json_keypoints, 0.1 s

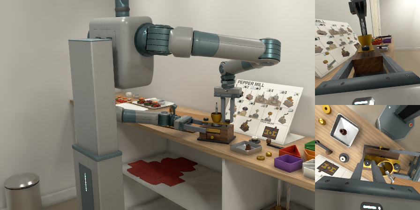R 534 -177 112, 0 0 -100, -40 92 0, 30. L 491 -79 59, 39 -92 -9, -92 -39 0, 100. Base. Camera -842 -1400 607, 59 78 -22, 79 -61 -3
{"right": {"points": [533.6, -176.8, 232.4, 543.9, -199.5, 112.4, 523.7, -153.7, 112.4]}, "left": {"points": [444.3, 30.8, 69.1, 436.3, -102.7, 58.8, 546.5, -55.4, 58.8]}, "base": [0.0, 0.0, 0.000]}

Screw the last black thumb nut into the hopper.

{"right": {"points": [533.3, -175.9, 232.4, 554.7, -188.4, 112.4, 511.7, -162.7, 112.5]}, "left": {"points": [444.6, 30.4, 69.2, 442.8, -101.1, 58.5, 543.1, -56.7, 58.4]}, "base": [-0.1, 0.0, 0.000]}
